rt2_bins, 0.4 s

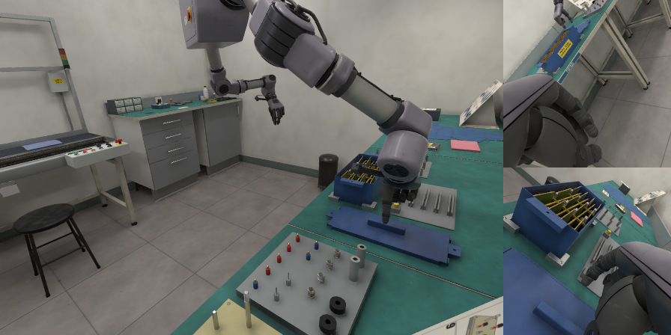R 253 -591 72, 7 5 -100, 83 54 9, 47, tips 15 4 125, 24 87 126, 5 44 74, -11 40 66, -27 38 59. L 407 324 133, 5 -9 -99, 10 99 -9, 8, tips 15 -35 124, 21 -58 125, 5 -58 125, -11 -40 66, -27 -38 59. Base. Camera -273 -985 427, 34 87 -36, 92 -39 -6

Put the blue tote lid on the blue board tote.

0 127 128 125 128 128 128 74 128 117 127 129 138 127 128 128 128 128 128 128 128 128 128 128 128 128 128 128 128 234 128 128 128 128 128 128 128 128 128 128 128 128 128 128 128 128 128 128
